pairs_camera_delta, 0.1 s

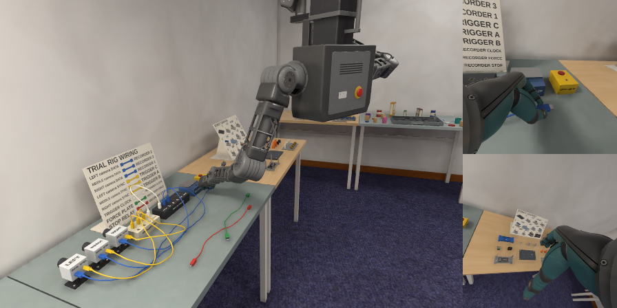R 434 -475 1620, 4 95 30, -60 -22 77, 96, tips 15 -12 123, 21 106 124, 4 106 125, -13 107 122. L -117 182 1563, 22 54 81, 94 10 -32, 4, tips 16 -33 124, 16 -60 125, 7 -44 63, -10 -43 56. Base. Camera 681, -4 -95 -30

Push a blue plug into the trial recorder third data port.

R: position x=+0 y=+0 z=+0 | L: position x=-9 y=-34 z=-19 rotation rx=-5.6 ry=+0.0 rz=+2.5 grip=-4 thumb thumb_x=+0 thumb_y=-8 thumb_z=-2 index index_x=+1 index_y=+8 index_z=-2 middle middle_x=+0 middle_y=-1 middle_z=-1 ring ring_x=+0 ring_y=+0 ring_z=+0 | base forward=+0 left=+0 turn_left=+0.0
